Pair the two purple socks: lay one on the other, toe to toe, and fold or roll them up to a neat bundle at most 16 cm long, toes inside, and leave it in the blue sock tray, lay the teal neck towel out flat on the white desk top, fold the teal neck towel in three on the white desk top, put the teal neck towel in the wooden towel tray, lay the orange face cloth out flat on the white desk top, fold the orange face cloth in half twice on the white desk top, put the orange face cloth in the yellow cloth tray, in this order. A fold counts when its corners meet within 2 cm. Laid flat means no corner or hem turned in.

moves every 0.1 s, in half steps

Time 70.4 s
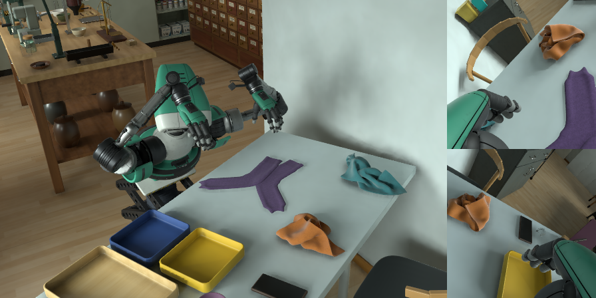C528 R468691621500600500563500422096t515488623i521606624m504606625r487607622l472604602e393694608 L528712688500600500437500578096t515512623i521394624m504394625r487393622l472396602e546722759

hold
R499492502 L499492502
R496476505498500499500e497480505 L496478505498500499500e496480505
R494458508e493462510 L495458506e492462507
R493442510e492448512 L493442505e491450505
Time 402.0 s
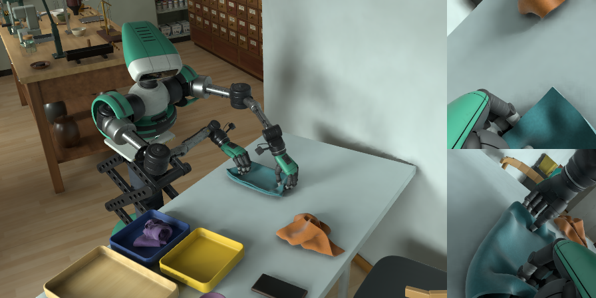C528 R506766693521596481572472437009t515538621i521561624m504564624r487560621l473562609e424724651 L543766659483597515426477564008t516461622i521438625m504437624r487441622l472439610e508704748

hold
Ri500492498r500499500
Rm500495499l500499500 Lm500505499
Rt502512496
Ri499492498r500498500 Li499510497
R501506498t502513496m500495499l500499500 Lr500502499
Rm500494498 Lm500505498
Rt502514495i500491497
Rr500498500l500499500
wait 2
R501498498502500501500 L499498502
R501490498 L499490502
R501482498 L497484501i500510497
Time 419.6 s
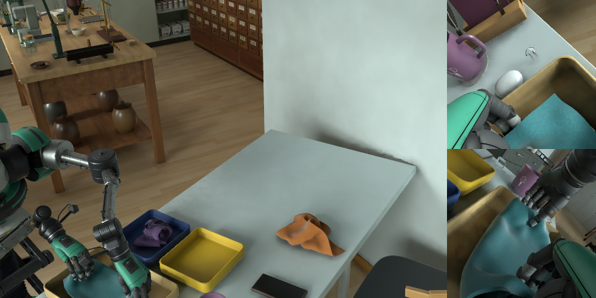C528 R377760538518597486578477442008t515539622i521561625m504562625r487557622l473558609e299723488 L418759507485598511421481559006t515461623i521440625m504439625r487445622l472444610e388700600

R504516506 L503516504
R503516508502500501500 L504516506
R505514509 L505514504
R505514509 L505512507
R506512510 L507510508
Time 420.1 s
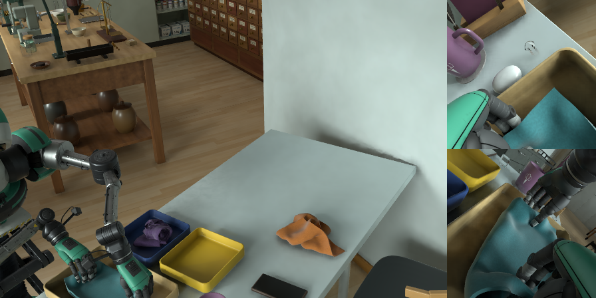C528 R378763539518597487578478442007t515538623i521560625m504562625r487557622l473558609e300725490 L419763509486598511421482559006t515461623i521440626m504439625r487446622l472444610e388701601

hold
L503504504
hold
hold
R500502500 L500502500499498497500
R501504498t502513495i500491497 Lt502486495i500511497m501506498
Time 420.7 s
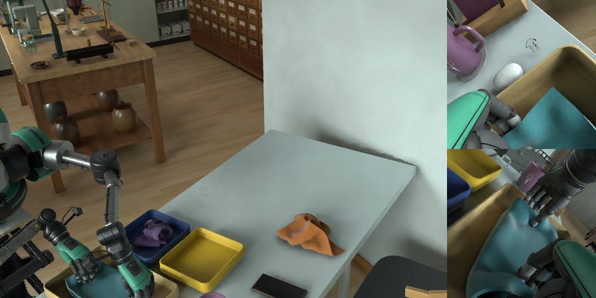C528 R378764540518597486578477442007t515538623i521560625m504562625r487557622l473558609e301725490 L419764509486599510421483559006t515461623i521440626m504439625r487446622l472444610e389702602

R498502499502500501500t501508497i500494498m500496498r500501500l499502500 L500502500499500497500t501491496i500508497m501505498r501499500l500498500
R498500499503500504500t500499500i500499500m500500499r500505500l499506500 L503502499497500496500t500500499i500503499m500501500r500495500l500494500
R497500501505500504500t499490502i500505501m500505501r500508500l499509500 L504500497497500496500t499509501i500496500m500496500r501492499l501493499
R496500503504500506500t499492502i500504501m500503501l500507500 L504498495497500496500t499507502i500498500m500499500l500494500
R494498504t500487501i500509500m500508500r500509500l500509500e504494497 L504496495497500496500t499512501i500492499m500493499r500491500l500490500
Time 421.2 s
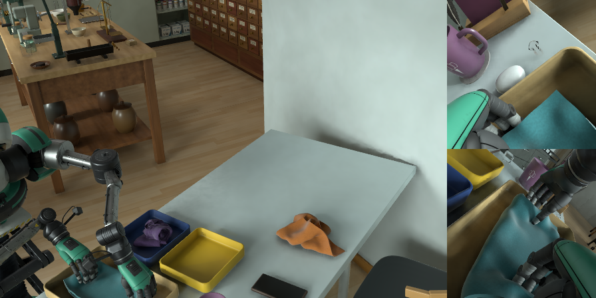C528 R377764540515598489579481441020t515530624i521564626m504565625r487564622l472566609e301725490 L420763509489599508420486559016t515468624i521438626m504437626r488438621l473437609e389702603

R494496504503500504500t500493500i500504500m500503500r500503500l500502500 L504496495495500496500t499507501i500497500m500498499r500496500l499495500
R496496505505500504500t500493500i500509500m501508500r500506500l500506500 L506496496t500512500i500493500m500494500r500492500l500492500
R496494503t500499500i500505500m501504501r500502500l500502500 L506494496497500496500t500507500i500498500m500499500r500497500l500497500
R496492503t500498500i499508500m500505500r500505500l500505500 L504490497t500510499i500494500m500495500r500494500l500494500
R497490501t500498500i500503500m500502500 L501488498499500497500t500502500i500498500m500498500r500498500l500498500
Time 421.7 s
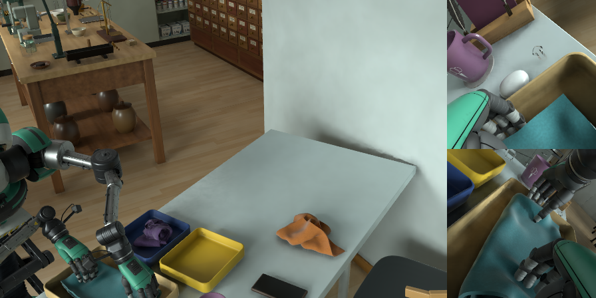C528 R376763541513599491579484441036t515523624i521574625m504573625r487571622l472573610e301724490 L421762508491599506420489559036t515481624i521430625m504430625r488430621l472428609e389702603

R497484501i500501500l500503500 L501482498i500496500m500496500r500496500l500496500
R497480501t500498500i500498500r500502500l500502500 L501480498i500497500m500497500r500497500l500497500
R497472501 L501472498
R499464502t500498500i500499500m500501500r500502500l500502500 L503466499t500501500i500498500m500498500r500498500l500498500e500480500
R497454501i500501500 L504456500t500501500
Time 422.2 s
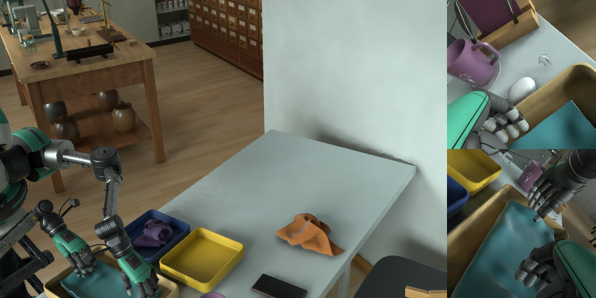C528 R376756542513599491579484441039t515520624i521573625m504574625r487574622l472576610e302723490 L422756507492599506420490559039t515480624i521426625m504426625r488426621l473424609e389699603

R496448500t500498500i500502500m500502500r500502500l500502500 L507446503t500502500i500498500m500498500r500498500l500498500
R494440495501496503500e503470490 L507438512498500499500
R493436488501492503500t500498500i500502500m500502500r500502500l500502500 L508434520497500496500t500502500i500498500m500498500r500498500l500498500
R489434477500488500500 L511434528497500496500
R486440473500488500500 L513440528497500496500
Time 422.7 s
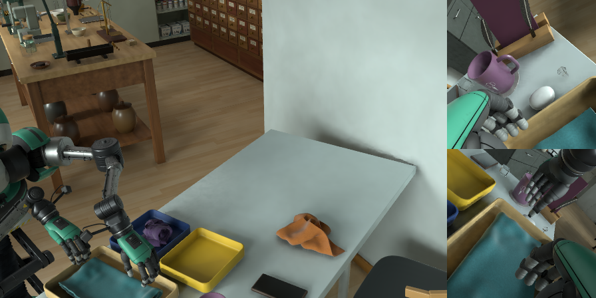C528 R374741538513599492583485446043t514518624i521576625m504576625r487577622l472579610e301716487 L425740512494600504420493559043t515483624i521424625m504424625r488424621l473422609e391693607

R490460480500492500500 L510462520
L503484508
R500498500
L500500500
hold
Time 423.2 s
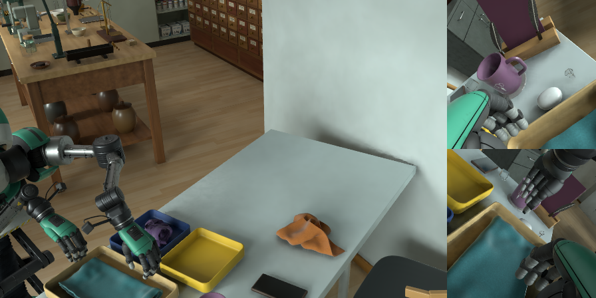C528 R373738537513599492584485448044t514517624i521576625m504576625r487577622l472579610e299715484 L425737513495600504420493559044t515483624i521424625m504424625r488423621l473422609e391691610

R502496487498494499500 L500496522499508497500e506494529
R503494466499482497500 L503492559496520494500
R503492448497472496500 L503488590493530492500
R499494442497468496500 L499490598493532492500
R497494441499468497500 L498490592492534494500
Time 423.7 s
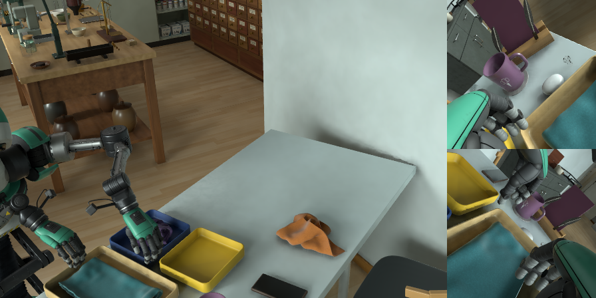C528 R374736527516598493592482465044t514517624i521576625m504576625r487577622l472579610e289714478 L426735530501600500433501574044t515483624i521424625m504424625r488423621l473422609e394692629

R495496442500468496500 L494492586492532494500
R491496445500470496500 L491494582492532494500
R485496448500470496500 L488496576491530496500
R482494451500470496500 L486496571493530497500
R481496453500468496500 L481498566493528497500
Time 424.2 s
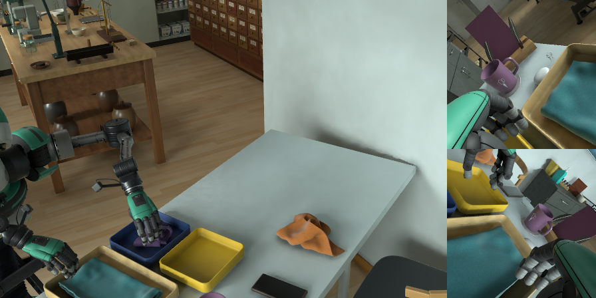C528 R371735514521598498597479491044t514517624i521576625m504576625r487577622l472579610e269713471 L423734549505600492455510589044t515483624i521424625m504424625r488423621l473422609e391696654

R478498454500468496500 L478498565493528497500
R475498455500468496500 L476502564492528498500
R474500454500470496500 L475500561492526498500
R474504454502470496500 L472500558492526498500
R474506454502470496500 L468500553492524498500
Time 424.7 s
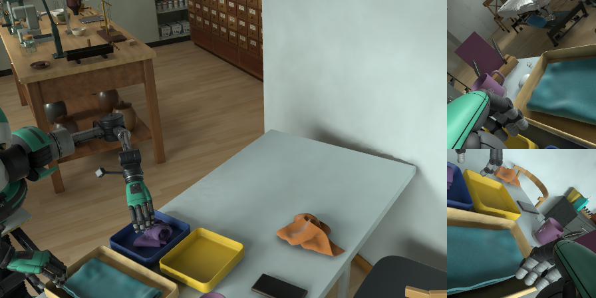C528 R365736502524597504596476517044t514517624i521576625m504576625r487577622l472579610e253711469 L417734563505598483476517596044t515483624i521424625m504424625r488423621l473422609e382698672

R473506456502468496500 L463500549491524500500
R479504465501474498500e469490500 L469500536493518501500
R489502481501486498500 L484500519497510501500
hold
hold
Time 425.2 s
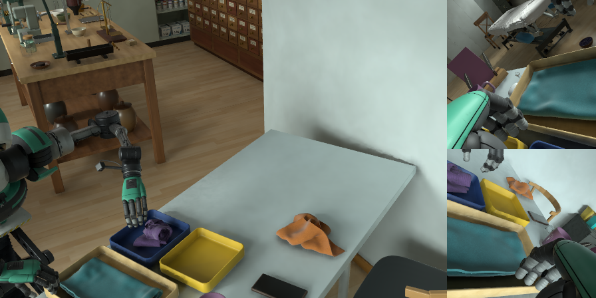C528 R362736497525596508592474530044t514517624i521576625m504576625r487577622l472579610e246710470 L412734569504598479486521597044t515483624i521424625m504424625r488423621l473422609e376698680

hold
hold
B500503500
B500508500
B500515500
B500522500
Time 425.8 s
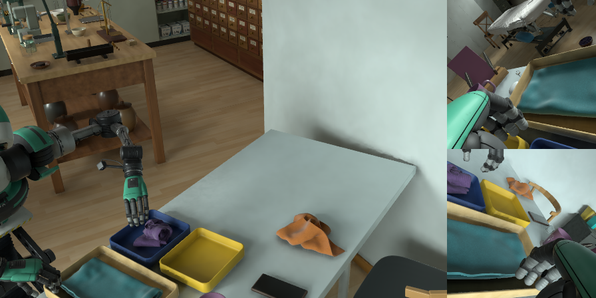C528 R363736499525596508592473530044t514517624i521576625m504576625r487577622l472579610e248710472 L414734571504598480486521597044t515483624i521424625m504424625r488423621l473422609e378698682

R501498503 B500529500
B500535499
B501540499
B501546499
B501551500
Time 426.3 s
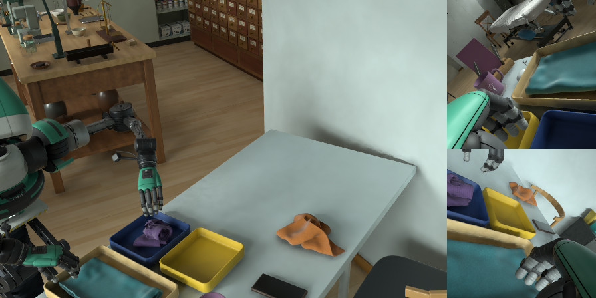C528 R374736513525596508592474530044t514517624i521576625m504576625r487577622l472579610e259710486 L424734585504598480486521597044t515483624i521424625m504424625r488423621l473422609e389698696

B500556500
B500560500
B500565500
B501568499
B501570499
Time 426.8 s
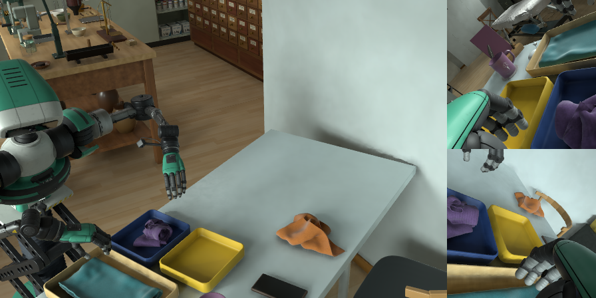C528 R392736537525596508592474530044t514517624i521576625m504576625r487577622l472579610e277710511 L443734610504598480486521597044t515483624i521424625m504424625r488423621l473422609e407698720

B501571499
B500573500
B500574500
B500574500
B501573499
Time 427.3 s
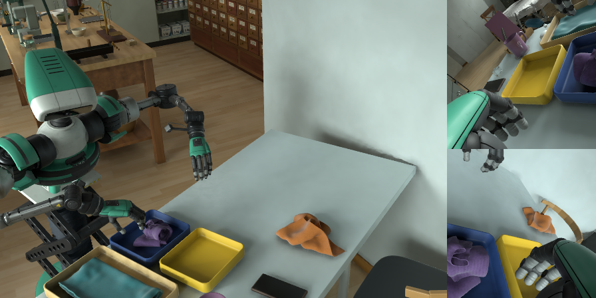C528 R414736566525596508592474530044t514517624i521576625m504576625r487577622l472579610e298710540 L465734639503598479486521597044t515483624i521424625m504424625r488423621l473422609e429698749

B501572499
B501570499
B501568500
B501565500
B500562500
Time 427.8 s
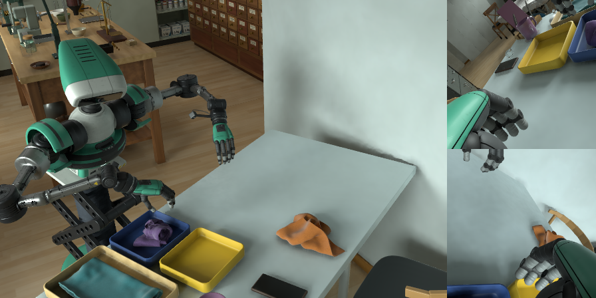C528 R435736594525597508592474530044t514517624i521576625m504576625r487577622l472579610e319710567 L486734666503598479487521597044t515483624i521424625m504424625r488423621l473422609e450698776

B500557499
B500553499
B501547500
B500542500
B500536500
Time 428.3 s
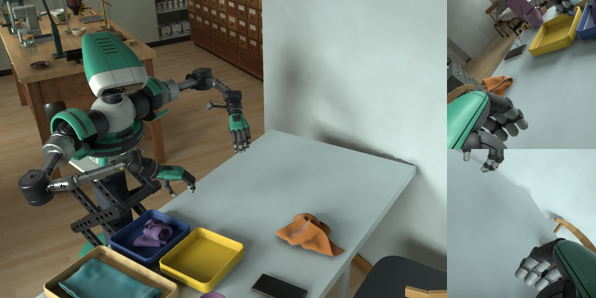C528 R450736614525597508592474530044t514517624i521576625m504576625r487577622l472579610e334710587 L501734686503598479487521597044t515483624i521424625m504424625r488423621l473422609e465698796

B500531500
B501524500
B500517500
B500510500
hold
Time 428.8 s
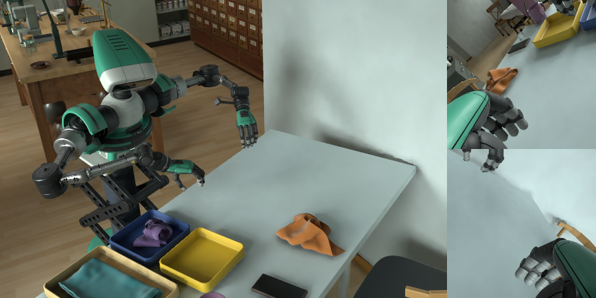C528 R457736623525597508592474529044t514517624i521576625m504576625r487577622l472579610e341710596 L508734695503598479487521597044t515483624i521424625m504424625r488423621l473422609e472698805

B504502500
B510503500
B518506499
B524508500
B529510500
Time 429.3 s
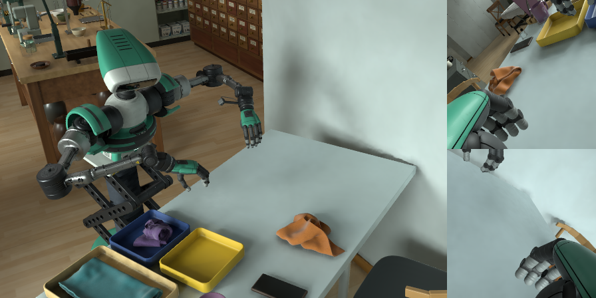C528 R461736621525596508592474529044t514517624i521576625m504576625r487577622l472579610e347710595 L512734693504598479487521597044t515483624i521424625m504424625r488423621l473422609e479698803

B534511500
B537513499
B540514500
B541514500
B542514500
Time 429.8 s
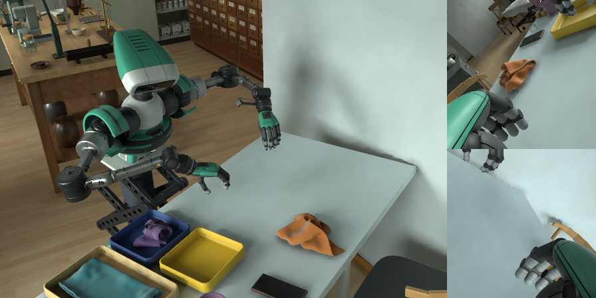C528 R481736615525596508592474529044t514517624i521576625m504576625r487577622l472579610e366710589 L533734687503598479487521597044t515483624i521424625m504424625r488423621l473422609e497698797

B540514499
B538513499
B534512500
B530510500
B524508500
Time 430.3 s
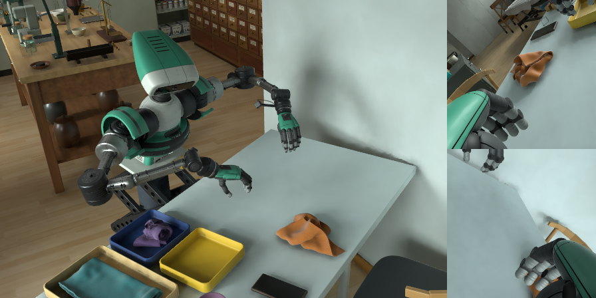C528 R500736609525597508592474529044t514517624i521576625m504576625r487577622l472579610e384710583 L551734681503598480487521597044t515483624i521424625m504424625r488423621l473422609e516698791

B518506500
B511504500
hold
hold
hold
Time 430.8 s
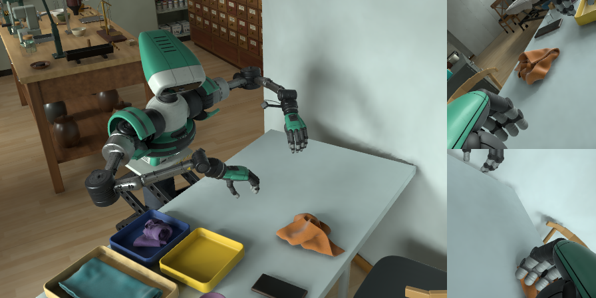C528 R504736607525597508592474529044t514517624i521576625m504576625r487577622l472579610e389710581 L556734679503598480487521597044t515483624i521424625m504424625r488423621l473422609e521698789

hold
hold
hold
hold
R487496496501502498500 L494502462489502499500t500499500i500501500m500501500r500501500
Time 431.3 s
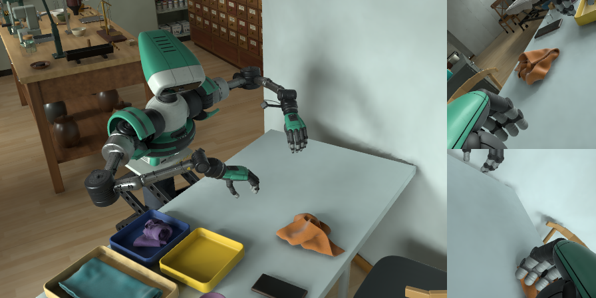C528 R504736607525596508592474529044t514517624i521576625m504576625r487577622l472579610e389710581 L556734679503598480487521597044t515483624i521424625m504424625r488423621l473422609e521698789

R476494490502504496500 L490506424479502497500i499500500m500500501l500501500
R470494488502504496500 L488510401475502497500t501494500i500502500m500501500
R471496491502504496500 L492508403475502497500t500498500m500502500r500502500
R471496491500504496500 L494510406474502499500t500496499i500502500l500501500
R471494491501504494500 L496512411475502497500t500501500m500502500l500501500
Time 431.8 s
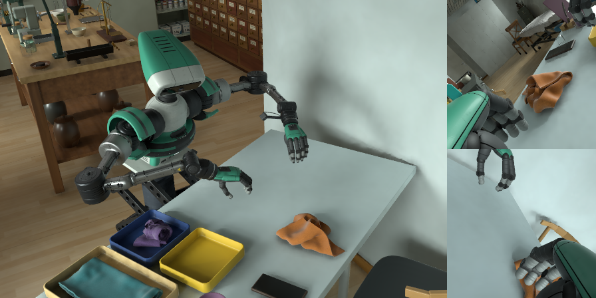C528 R498735605529596508592470526044t514517624i521576625m504576625r487577622l472579610e380707583 L554736657504592461490539592038t515479624i521426625m504426625r488425621l473423609e528701779

R473494491503504495500 L496512416475502497500i500501500r500501500l500502500
R473496491502504496500 L496512420477502498500t500500501i500501500m500501500r500501500e524516447
R476496490502504496500 L498514426479502498500t500496500i500502500m500501500l500502500
R476496490502504496500 L498516430479502497500t500498500m500502500r500502500
R478496491502504496500 L498518435479502497500m500501500
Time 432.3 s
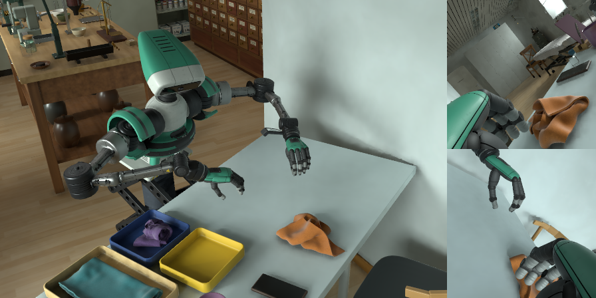C528 R492734602533594508592466522044t514517624i521576625m504576625r487577622l472579610e371704585 L553739637505583445493555583034t515477624i521428625m504428625r488427621l473425609e534706766

R478496494500504496500 L498516439481502498500l500501500
R480494495501506494500 L499516442481500498500i500501500m500501500l500501500
R482496496501506494500 L498516444483502498500i500499500r500501500l500502500
R480496495502504496500 L499518446483502498500t500495499i500502500
R481496493502504496500 L502520450483502498500t500499500m500501500r500501500
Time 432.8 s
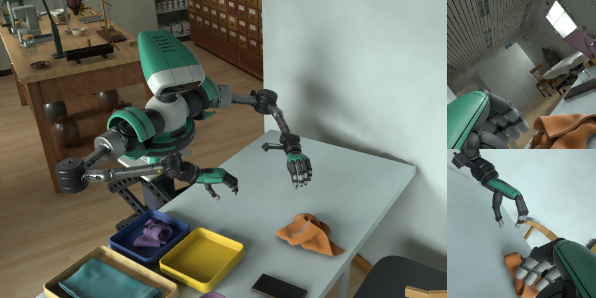C528 R487733601537593507591462518044t514517624i521576625m504576625r487577622l472579610e364700589 L553743621505574433495567574033t515477624i521428625m504429625r488429621l473427609e535717754

R483494494502504496500 L503520453483500498500t500496500
R484494497501506494500 L504518455485502499500t500501500m500501500r500501500l500501500
R485494495501506494500 L504518460487502498500m500501500
R487494496500504496500 L503522466489500499500
R492496498501502498500 L503514479492500498500
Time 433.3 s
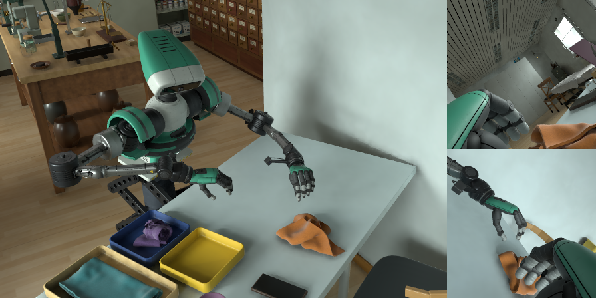C528 R483732599541591506590458514044t514517624i521576625m504576625r487577622l472579610e358696592 L554747611504566425497575566030t515475624i521430625m504430625r488430621l473428609e528737742

L502506492496500500500
hold
hold
hold
L507498481498506499500t500502500i500498500m500498500r500498500l500498500
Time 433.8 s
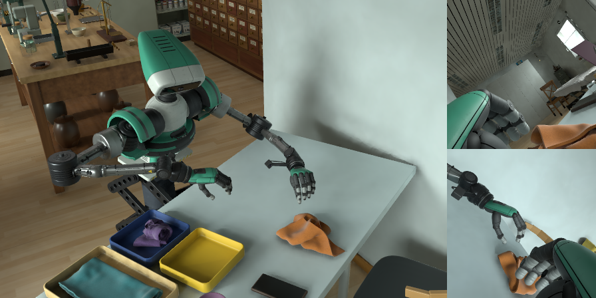C528 R483731599542591506590458513044t514517624i521576625m504576625r487577622l472579610e357696592 L554748609504564423497577564031t515476624i521430625m504430625r488430621l473428609e526740741

L514498462498514499500t500503500i500497500m500496500r500497500l500497500
L515500452497518501500t500504500i500496500m500496500r500496500l500496500
L514498453496516500500
L511500459496514500500t500504500i500497500m500497500r500497500l500497500
L509500464498512499500
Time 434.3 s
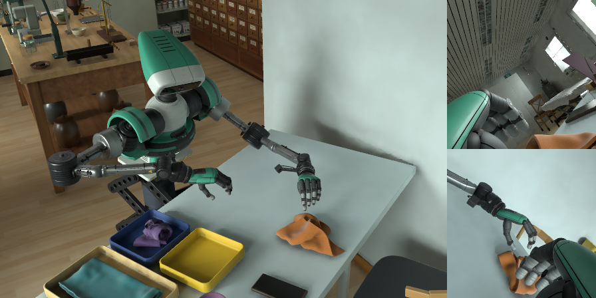C528 R483731599542591506590458513044t514517624i521576625m504576625r487577622l472579610e357696592 L557748598493562422505579561040t515481624i521426625m504425625r488425621l473423609e522741723

L508500470498508499500i500498500m500498500r500498500l500497500
L504500478500504500500m500499500
L501506485500502500500i500499500r500499500l500499500
L502508487
L503516490
